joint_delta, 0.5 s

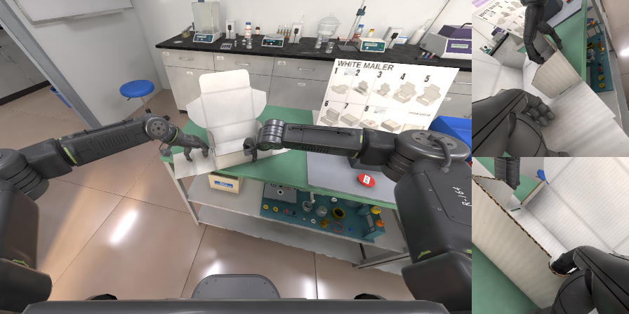R joints 85 35 -97 104 54 -58 57, 546 -58 815, -1 -1 -100, 92 38 -1, 48, tips 13 11 105, 17 72 105, 3 72 105, -11 69 102, -23 70 92. L joints 82 50 -93 95 99 -47 -26, 539 150 815, 1 0 -100, -43 90 0, 44, tips 12 -11 104, 18 -69 105, 3 -68 105, -10 -68 102, -23 -70 92. Torso joints 606. Base. Head 0 48. Camera 127 0 1275, 67 0 -74, 0 -100 0

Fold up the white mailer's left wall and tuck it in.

R496494494488516497490474t500507499i500490500m500491500r500492500l500492500 L515529521522523475494505t501504500i500497500m501496501r500496500l500496500 T499 B500500500 E500500
